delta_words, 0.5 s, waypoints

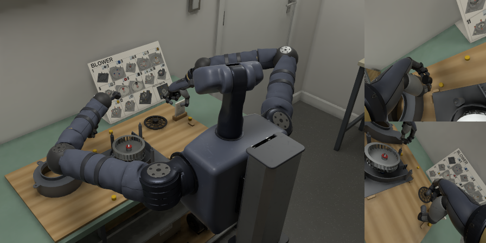R -5 866 1371, 0 100 0, -95 0 30, 18, tips 17 23 106, 17 70 108, 6 43 74, -10 40 66, -21 39 60. L -358 931 1254, 0 100 1, 83 1 -56, 20, tips 15 -28 124, 24 -64 125, 6 -64 125, -10 -43 56, -22 -42 51. Base. Camera 1050, 1 57 82, 100 -2 0

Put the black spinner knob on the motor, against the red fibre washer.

R right 0 tipaway 0 open 1t500500501i500500500m500500500r500500499l500500500 L right 117 up 40 near 38 ccw 34 tipright 1 close 15t501490498i499506498m500505498r500500500l500500500
